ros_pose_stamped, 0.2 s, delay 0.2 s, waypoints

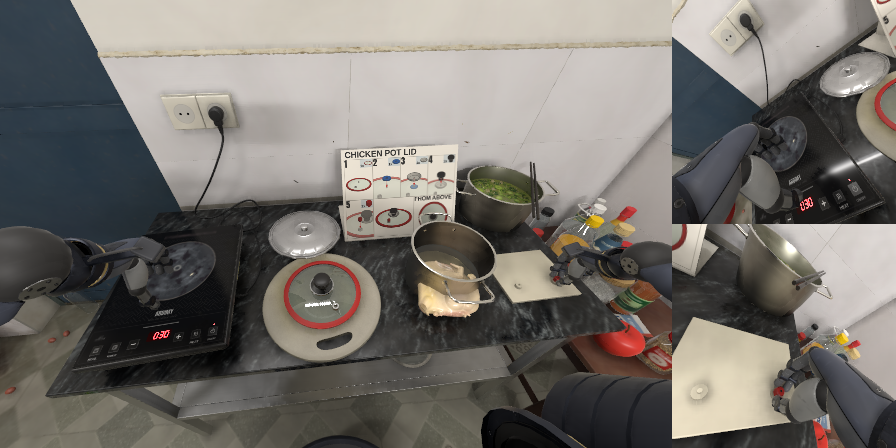R 315 -695 29, 0 0 -100, 79 -61 0, 11, tips 15 33 125, 24 58 126, 6 59 125, -10 40 66, -21 39 59. L 478 199 183, 0 0 -100, -100 9 0, 60, tips 15 -9 125, 21 -84 126, 4 -85 125, -12 -85 122, -27 -87 109. Base. Head -18 43. Camera 129 -26 578, 70 -23 -68, -31 -95 0
right_pose: {position: {x: 0.3155, y: -0.6945, z: 0.0294}, orientation: {x: 0.897, y: 0.441, z: -0.002, w: 0.002}}
right_gripper: {position: 0.0107}
right_thumb: {thumb_x: 0.0152, thumb_y: 0.0332, thumb_z: 0.1247}
right_index: {index_x: 0.0239, index_y: 0.0584, index_z: 0.1260}
right_middle: {middle_x: 0.0063, middle_y: 0.0593, middle_z: 0.1254}
right_ring: {ring_x: -0.0097, ring_y: 0.0402, ring_z: 0.0662}
right_little: {little_x: -0.0208, little_y: 0.0395, little_z: 0.0592}
left_pose: {position: {x: 0.4775, y: 0.1993, z: 0.1829}, orientation: {x: 0.674, y: -0.739, z: 0.000, w: 0.002}}
left_gripper: {position: 0.0600}
left_thumb: {thumb_x: 0.0146, thumb_y: -0.0095, thumb_z: 0.1246}
left_index: {index_x: 0.0208, index_y: -0.0843, index_z: 0.1256}
left_middle: {middle_x: 0.0044, middle_y: -0.0848, middle_z: 0.1253}
left_ring: {ring_x: -0.0125, ring_y: -0.0849, ring_z: 0.1216}
left_little: {little_x: -0.0274, little_y: -0.0869, little_z: 0.1090}
base: {forward: 0.0000, left: 0.0000, turn_left: 0.000}
head: {pan: -0.314, tilt: 0.751}

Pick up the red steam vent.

right_pose: {position: {x: 0.3154, y: -0.6956, z: 0.0320}, orientation: {x: 0.897, y: 0.441, z: -0.002, w: 0.002}}
right_gripper: {position: 0.0000}
right_thumb: {thumb_x: 0.0154, thumb_y: 0.0413, thumb_z: 0.1226}
right_index: {index_x: 0.0233, index_y: 0.0520, index_z: 0.1250}
right_middle: {middle_x: 0.0063, middle_y: 0.0544, middle_z: 0.1254}
right_ring: {ring_x: -0.0098, ring_y: 0.0395, ring_z: 0.0662}
right_little: {little_x: -0.0214, little_y: 0.0395, little_z: 0.0592}
left_pose: {position: {x: 0.4774, y: 0.1990, z: 0.1825}, orientation: {x: 0.672, y: -0.741, z: 0.001, w: 0.001}}
left_gripper: {position: 0.0608}
left_thumb: {thumb_x: 0.0147, thumb_y: -0.0093, thumb_z: 0.1246}
left_index: {index_x: 0.0212, index_y: -0.0847, index_z: 0.1256}
left_middle: {middle_x: 0.0036, middle_y: -0.0841, middle_z: 0.1260}
left_ring: {ring_x: -0.0125, ring_y: -0.0848, ring_z: 0.1216}
left_little: {little_x: -0.0272, little_y: -0.0873, little_z: 0.1088}
base: {forward: 0.0002, left: 0.0000, turn_left: 0.000}
